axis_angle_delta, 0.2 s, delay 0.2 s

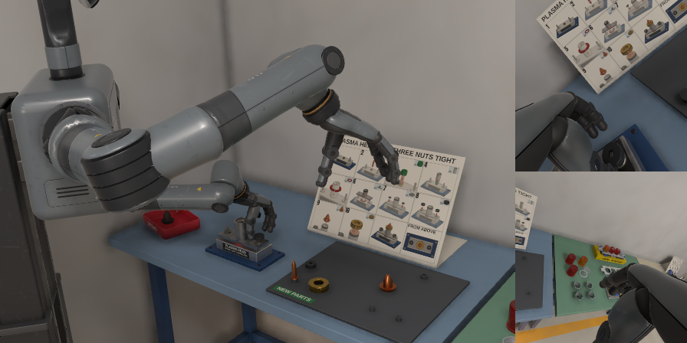R 542 -270 440, 0 0 -100, 100 0 0, 96, tips 17 -13 122, 29 106 123, 6 107 125, -18 107 121. L 450 307 73, 0 0 -100, -77 -64 0, 48, tips 14 -12 124, 26 -76 125, 6 -76 125, -13 -41 66. Camera 230 -1270 853, 13 93 -35, 98 -16 -7

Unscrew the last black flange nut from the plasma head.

right position: 0.1 0.0 0.0
left position: -0.8 -1.5 -0.2; rotation: 0.30 0.78 -0.55 0.1; gripper: 4.3; thumb: 0.3 -0.5 0.0; index: 0.0 0.1 0.0; middle: 0.0 0.0 0.0; ring: 0.0 0.0 0.1
